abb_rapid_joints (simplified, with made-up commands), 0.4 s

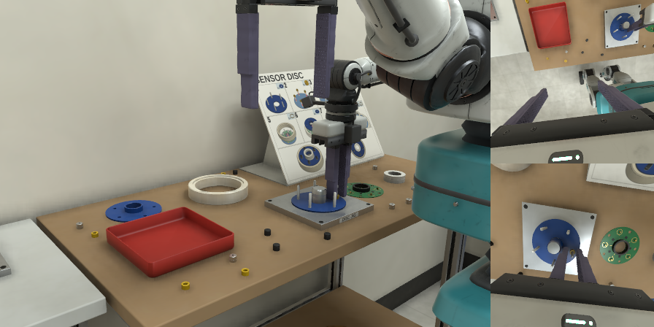R joints 83 18 -94 104 -97 86 -93, 385 -20 872, 0 0 -100, 0 -100 0, 22. L joints 23 122 17 134 -39 95 -135, 221 300 1140, 0 0 -100, 0 -100 0, 128. Torso joints 368. Base. Camera -253 765 1236, 74 -61 -29, -63 -77 0
T_ROB_R: MoveAbsJ [83.4,17.9,-94.0,104.1,-97.4,85.8,-93.3], v10, fine, tool0;
T_ROB_R: g_MoveTo 21.7;
T_ROB_L: MoveAbsJ [23.4,122.1,16.7,134.2,-39.3,95.3,-135.3], v10, fine, tool0;
T_ROB_L: g_MoveTo 128.0;
Set_torso [367.6];
Set_base [0.0,0.0,0.0];

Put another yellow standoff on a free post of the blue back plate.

T_ROB_R: MoveAbsJ [86.7,18.7,-90.9,105.7,-93.4,88.9,-93.0], v100, fine, tool0;
Set_base [-0.1,0.0,0.0];
